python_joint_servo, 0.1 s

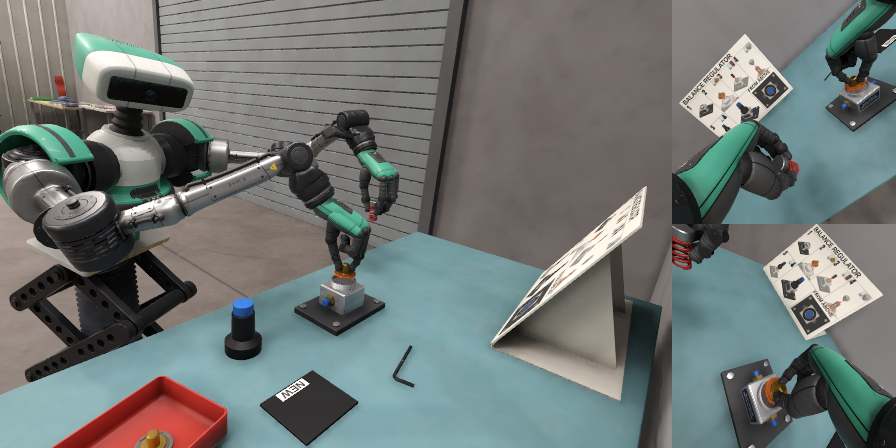R joints 95 29 -63 80 59 -79 30, 677 -96 98, 0 0 -100, 97 26 0, 2, tips 15 36 125, 16 60 125, 7 45 65, -10 42 58, -22 42 52. L joints 99 32 -57 75 70 -81 10, 675 132 153, 0 0 -100, -88 47 0, 15, tips 15 -30 124, 21 -60 126, 4 -60 126, -12 -53 122, -28 -55 109. Torso joints 155. Camera 849 -761 399, -27 91 -31, 95 31 7
right.servo_j([1.659, 0.510, -1.095, 1.392, 1.028, -1.375, 0.520])
right.gripper.move(0.002)
right.move_thumb(0.015, 0.036, 0.125)
right.move_index(0.016, 0.060, 0.125)
right.move_middle(0.007, 0.045, 0.065)
right.move_ring(-0.010, 0.042, 0.058)
right.move_little(-0.022, 0.042, 0.052)
left.servo_j([1.725, 0.559, -1.003, 1.308, 1.228, -1.409, 0.166])
left.gripper.move(0.015)
left.move_thumb(0.015, -0.030, 0.124)
left.move_index(0.021, -0.060, 0.126)
left.move_middle(0.004, -0.060, 0.126)
left.move_ring(-0.012, -0.053, 0.122)
left.move_little(-0.028, -0.055, 0.109)
torso.move(0.155)

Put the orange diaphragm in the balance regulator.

right.servo_j([1.655, 0.514, -1.095, 1.397, 1.027, -1.373, 0.521])
right.gripper.move(0.000)
right.move_thumb(0.017, 0.043, 0.123)
right.move_index(0.016, 0.053, 0.123)
right.move_middle(0.007, 0.044, 0.065)
right.move_ring(-0.010, 0.041, 0.058)
right.move_little(-0.021, 0.041, 0.053)
left.servo_j([1.725, 0.559, -1.003, 1.309, 1.228, -1.409, 0.166])
left.gripper.move(0.000)
left.move_thumb(0.015, -0.039, 0.122)
left.move_index(0.021, -0.055, 0.124)
left.move_middle(0.005, -0.055, 0.124)
